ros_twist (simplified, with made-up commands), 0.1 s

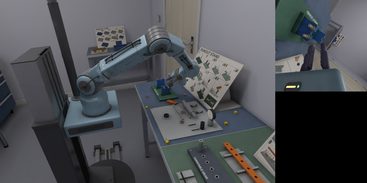R 529 120 126, -41 71 -57, -70 16 70, 19. Base. Camera 165 -891 611, 13 88 -46, 98 -19 -8

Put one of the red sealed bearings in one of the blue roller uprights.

twist: {linear: {x: -0.140, y: 0.069, z: 0.014}, angular: {x: -1.29, y: 0.04, z: 0.08}}
gripper: {position: 0.027}
cmd_vel: {linear: {x: 0.000, y: 0.000}, angular: {z: 0.00}}
